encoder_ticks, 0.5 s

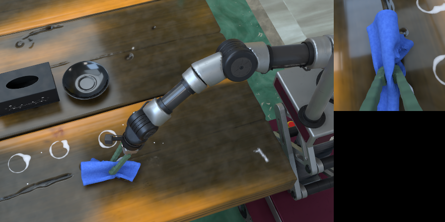R joints -79 78 26 48 -41 34 19, 56 813 783, 0 43 -90, 100 0 0, 6. Torso joints 200. Camera -688 908 2354, 49 -19 -85, -32 -95 2
1153,2938,2348,2598,1583,2435,2263,6,200

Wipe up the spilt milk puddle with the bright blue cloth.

1164,2905,2325,2680,1575,2394,2294,7,200
